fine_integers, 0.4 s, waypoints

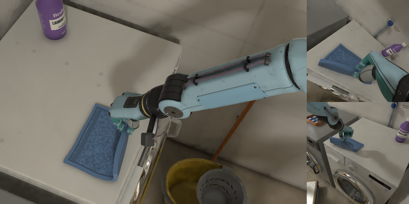R 759 97 939, -2 -1 -100, 71 71 -2, 0, tips 16 34 126, 17 51 126, 6 45 63, -10 43 56, -22 42 51. Camera 391 271 1754, 43 -29 -85, -41 -90 10
75850,9695,93851,-11998,-28928,258,0,1568,3431,12601,1676,5108,12554,635,4491,6274,-995,4319,5574,-2178,4165,5104

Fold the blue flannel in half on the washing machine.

78264,12153,94196,-11317,-27251,5133,7,1600,5327,11982,1905,3768,12045,636,4470,6297,-1025,4276,5588,-2113,4082,5171
